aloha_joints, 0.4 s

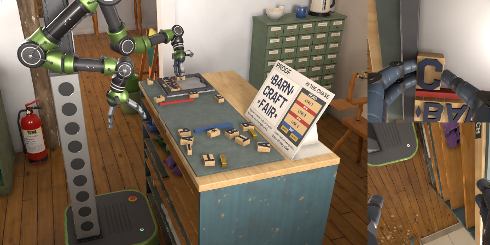R joints 10 -58 142 -1 -107 -3, 108 -226 96, 27 -3 -96, 96 -11 27, 126, tips 0 -75 146, 12 74 147, -12 74 147. L joints 23 11 85 39 -108 77, 500 328 49, 0 0 -100, 3 -100 0, 30, tips 0 25 145, 12 -22 146, -12 -22 146. Torso joints 755. Base. Camera -95 -1738 876, 25 85 -47, 96 -29 -1
[0.400, 0.194, 1.475, 0.678, -1.884, 1.341, 0.24, 0.000, 0.025, 0.145, 0.012, -0.022, 0.146, -0.012, -0.022, 0.146, 0.171, -1.020, 2.470, -0.023, -1.874, -0.056, 1.00, 0.000, -0.075, 0.146, 0.012, 0.074, 0.147, -0.012, 0.074, 0.147, 0.755, 0.000, 0.000, 0.000]

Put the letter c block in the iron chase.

[0.401, 0.194, 1.473, 0.679, -1.883, 1.339, 0.26, 0.000, 0.027, 0.145, 0.012, -0.024, 0.146, -0.012, -0.024, 0.146, 0.168, -1.019, 2.471, -0.022, -1.875, -0.053, 1.00, 0.000, -0.075, 0.146, 0.012, 0.074, 0.147, -0.012, 0.074, 0.147, 0.755, 0.000, 0.000, 0.000]
